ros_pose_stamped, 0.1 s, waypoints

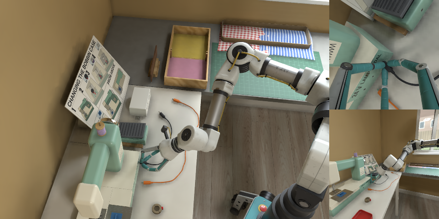R 613 229 796, 59 31 -75, -66 -35 -66, 7, tips 0 -4 195, 11 9 198, -9 7 198. Base. Camera 198 714 1982, 33 -51 -79, -84 -55 1
pose: {position: {x: 0.6132, y: 0.2292, z: 0.7962}, orientation: {x: -0.800, y: 0.484, z: -0.182, w: 0.305}}
gripper: {position: 0.0071}
thumb: {thumb_x: 0.0000, thumb_y: -0.0042, thumb_z: 0.1952}
index: {index_x: 0.0107, index_y: 0.0089, index_z: 0.1984}
middle: {middle_x: -0.0093, middle_y: 0.0073, middle_z: 0.1981}
base: {forward: 0.0000, left: 0.0000, turn_left: 0.000}

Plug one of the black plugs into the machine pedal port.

pose: {position: {x: 0.6238, y: 0.2313, z: 0.7942}, orientation: {x: -0.799, y: 0.484, z: -0.184, w: 0.306}}
gripper: {position: 0.0060}
thumb: {thumb_x: 0.0000, thumb_y: -0.0048, thumb_z: 0.1963}
index: {index_x: -0.0113, index_y: 0.0001, index_z: 0.1894}
middle: {middle_x: 0.0128, middle_y: 0.0016, middle_z: 0.1891}
base: {forward: -0.0001, left: 0.0000, turn_left: 0.000}
